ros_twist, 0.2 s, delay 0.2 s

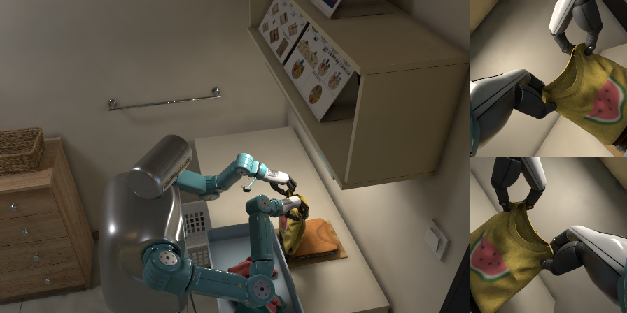R 580 7 229, 42 0 -91, 85 34 40, 3, tips 16 41 123, 22 58 125, 4 58 125. L 577 145 228, 42 0 -91, -85 34 -39, 0, tips 16 -42 122, 21 -58 124, 4 -57 124. Base. Camera 170 -1084 1378, 13 79 -60, 98 -18 -3

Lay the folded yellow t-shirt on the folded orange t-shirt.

right_twist: {linear: {x: 0.084, y: -0.002, z: -0.037}, angular: {x: 0.01, y: 0.16, z: -0.01}}
right_gripper: {position: 0.000}
right_thumb: {thumb_x: 0.000, thumb_y: 0.000, thumb_z: 0.000}
right_index: {index_x: 0.000, index_y: 0.000, index_z: 0.000}
right_middle: {middle_x: 0.000, middle_y: 0.000, middle_z: 0.000}
left_twist: {linear: {x: 0.083, y: 0.001, z: -0.042}, angular: {x: -0.03, y: 0.17, z: 0.00}}
left_gripper: {position: 0.000}
left_thumb: {thumb_x: 0.000, thumb_y: 0.000, thumb_z: 0.000}
left_index: {index_x: 0.000, index_y: 0.000, index_z: 0.000}
left_middle: {middle_x: 0.000, middle_y: 0.000, middle_z: 0.000}
cmd_vel: {linear: {x: 0.000, y: 0.000}, angular: {z: 0.00}}
